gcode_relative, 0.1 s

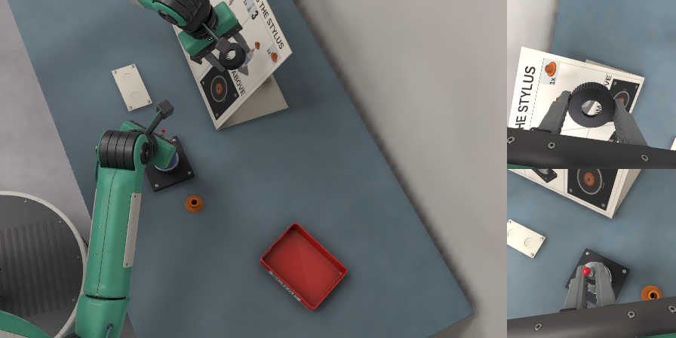R 561 6 137, 41 41 -82, 71 -70 0, 11. L 730 111 246, 50 -10 -86, -86 -20 -47, 54. Camera 483 -502 1232, 21 34 -92, 95 -28 11

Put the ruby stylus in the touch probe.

T1 G91 G1 X-0.3 Y0.0 Z-2.1 A0.0 B0.0 C0.0 S6.9
T2 G91 G1 X0.0 Y0.0 Z0.0 A0.0 B0.0 C0.0 S45.8
